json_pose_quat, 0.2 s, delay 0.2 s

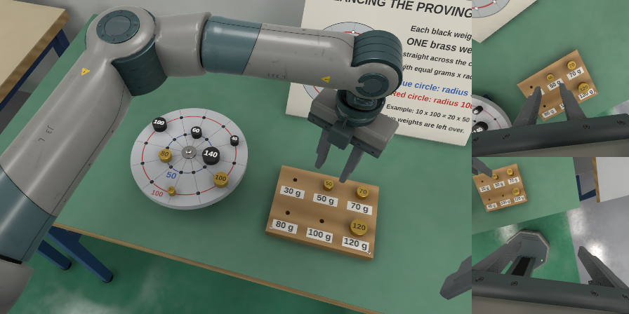R 476 -232 306, 0 0 -100, 0 -100 0, 128. L 654 44 113, -2 0 -100, 0 -100 0, 41. Base. Camera 260 -47 721, 42 35 -84, 62 -79 -2
{"right": {"position": [0.476, -0.232, 0.306], "rotation": [0.000, 1.000, 0.000, -0.001], "gripper": 0.128}, "left": {"position": [0.654, 0.044, 0.113], "rotation": [0.001, -1.000, -0.001, 0.008], "gripper": 0.041}, "base": [0.000, 0.000, 0.000]}

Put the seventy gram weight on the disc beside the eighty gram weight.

{"right": {"rotation": [0.000, 1.000, 0.000, -0.002]}, "left": {"position": [0.689, -0.022, 0.077], "rotation": [0.000, -1.000, -0.001, 0.002]}}
